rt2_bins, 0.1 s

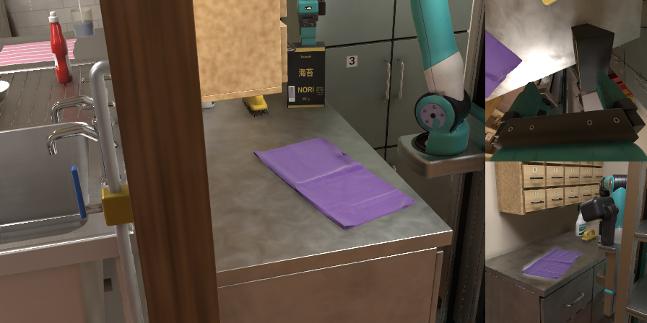R 481 -408 226, 0 1 -100, -26 -97 -1, 94. Camera 995 1170 690, -17 -87 -46, -97 22 -5

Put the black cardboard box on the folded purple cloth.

0 126 118 126 128 128 128 1
